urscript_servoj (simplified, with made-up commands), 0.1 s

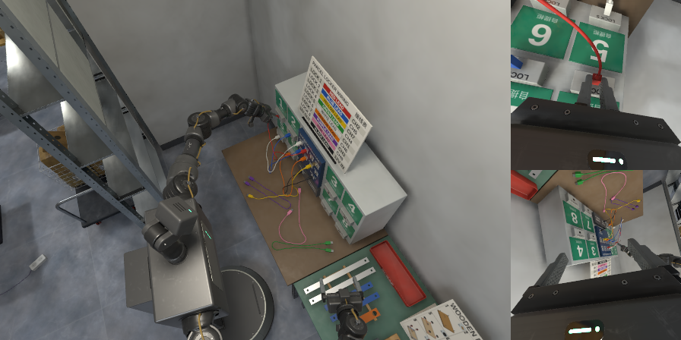R joints 79 56 -81 109 -40 16 71, 542 -170 399, 18 80 -57, -98 22 0, 110. L joints 45 71 -51 53 -38 4 75, 572 759 254, 66 10 -74, -17 99 -1, 15. Torso joints 921. Base. Camera 309 -338 1643, 5 50 -86, 96 -26 -10
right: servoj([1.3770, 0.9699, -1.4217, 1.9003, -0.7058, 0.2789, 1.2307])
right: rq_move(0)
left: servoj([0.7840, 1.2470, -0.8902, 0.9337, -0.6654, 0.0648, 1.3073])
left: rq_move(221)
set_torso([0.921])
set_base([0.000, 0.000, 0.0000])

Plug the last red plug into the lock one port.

right: servoj([1.3767, 0.9740, -1.4208, 1.9066, -0.7049, 0.2772, 1.2319])
left: servoj([0.7776, 1.2571, -0.8881, 0.9466, -0.6729, 0.0659, 1.3166])
left: rq_move(186)
set_base([0.000, 0.000, -0.0003])
